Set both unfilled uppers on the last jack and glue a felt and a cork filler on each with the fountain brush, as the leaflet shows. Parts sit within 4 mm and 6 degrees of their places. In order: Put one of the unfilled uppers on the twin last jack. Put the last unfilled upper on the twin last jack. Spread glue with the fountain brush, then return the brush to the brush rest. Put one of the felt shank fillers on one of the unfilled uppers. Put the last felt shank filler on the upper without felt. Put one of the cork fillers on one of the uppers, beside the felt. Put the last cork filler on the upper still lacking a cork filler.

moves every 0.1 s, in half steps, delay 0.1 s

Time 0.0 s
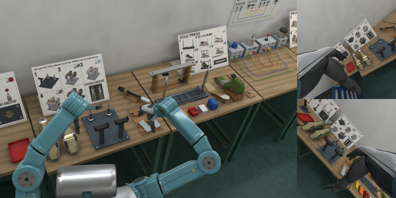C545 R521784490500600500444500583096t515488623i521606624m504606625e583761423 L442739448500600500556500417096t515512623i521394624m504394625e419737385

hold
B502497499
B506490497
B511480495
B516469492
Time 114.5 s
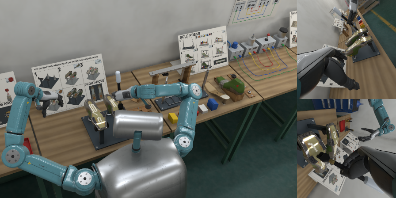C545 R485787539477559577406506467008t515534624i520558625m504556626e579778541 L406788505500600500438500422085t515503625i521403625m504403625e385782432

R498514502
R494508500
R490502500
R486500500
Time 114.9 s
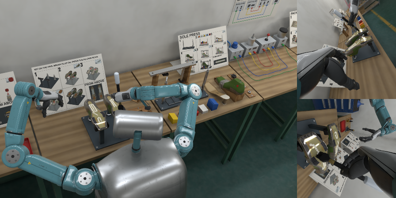C545 R485789539477559577406507467008t515534624i520558625m504556626e579779541 L406788505500600500438500422085t515503625i521403625m504403625e385782432

R486500498
R490500492
R494500488
R498502486
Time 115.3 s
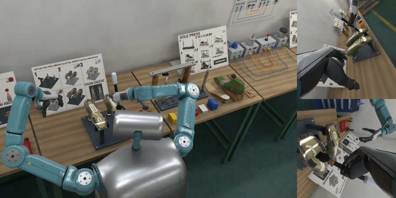C545 R482789538477559577406507467008t514534624i520558625m504557626e576779541 L406788505500600500438500422085t515503625i521403625m504403625e385782432

R502502488
R504502488
R506500488
R508502488
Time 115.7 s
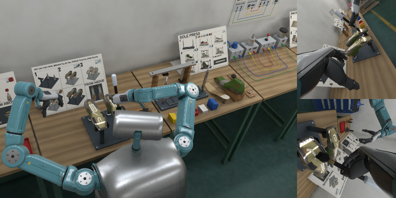C545 R482790535477559577406507467008t514534624i520558625m504557626e575778541 L406788505500600500438500422085t515503625i521403625m504403625e385782432

R508502490
R508502490
R506502488t503514495m500495497
R506502488
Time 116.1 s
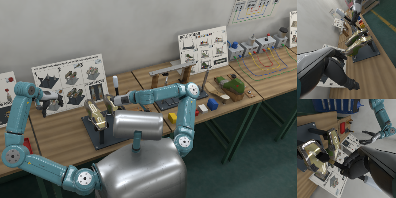C545 R484790533477559577406507467008t515534624i520558625m504556626e576778541 L406788505500600500438500422085t515503625i521403625m504403625e385782432

R504500490
R502494494
R502486496
R502480500
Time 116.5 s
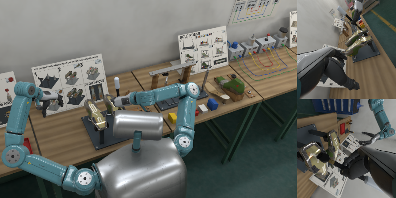C545 R485790531477559577406507467008t515534624i520558625m504556625e575777541 L406788505500600500438500422085t515503625i521403625m504403625e385782432

R500480500
R500480500
R500480500
R500486500
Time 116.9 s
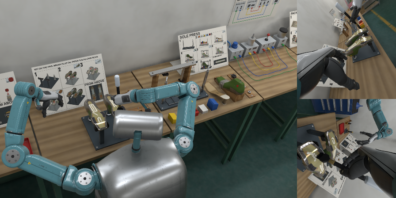C545 R485785531477559577406507467008t515534624i520558625m504556625e575775540 L406788505500600500438500422085t515503625i521403625m504403625e385782432

hold
hold
hold
R500498504496502500500
R502494510492506498500
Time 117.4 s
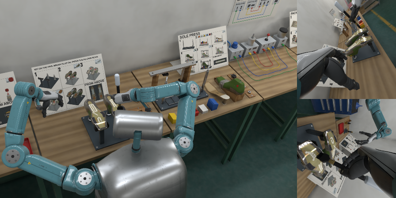C545 R485784531477559577406506467008t515534624i520558625m504556625e575774540 L406788505500600500438500422085t515503625i521403625m504403625e385782432

R502492514490508498500
R502492516490510498500
R502490518490510498500
R502488518490510496500m500497499
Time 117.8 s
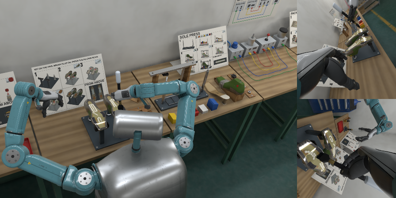C545 R486783534483565574404505473008t515534624i520558625m504556625e575774540 L406788505500600500438500422085t515503625i521403625m504403625e385782432

R502488518488512496500
R502488520486514496500
R502490522486514496500
R502492524486514496500
